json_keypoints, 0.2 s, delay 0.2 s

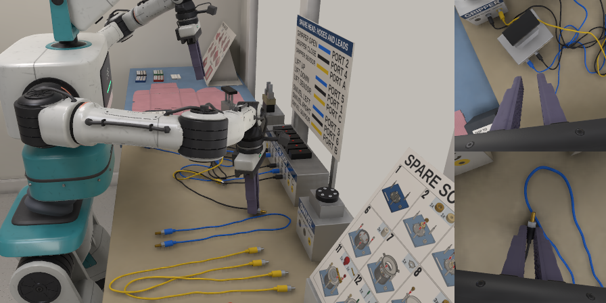R 496 -101 862, 7 -4 -100, -45 -89 0, 12. L 405 349 1097, 19 -4 -98, -24 -97 0, 23. Base. Camera 270 -1067 1497, 14 89 -43, 99 -15 1
{"right": {"points": [487.0, -96.4, 981.4, 502.8, -87.0, 861.7, 488.2, -115.6, 861.9]}, "left": {"points": [381.8, 353.8, 1214.8, 399.9, 327.6, 1097.2, 410.2, 369.5, 1097.3]}, "base": [0.0, 0.0, 0.000]}

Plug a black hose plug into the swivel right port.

{"right": {"points": [493.8, -131.7, 1030.4, 506.7, -125.8, 910.8, 499.9, -144.9, 910.9]}, "left": {"points": [381.5, 353.9, 1215.0, 399.6, 327.6, 1097.3, 410.0, 369.5, 1097.4]}}
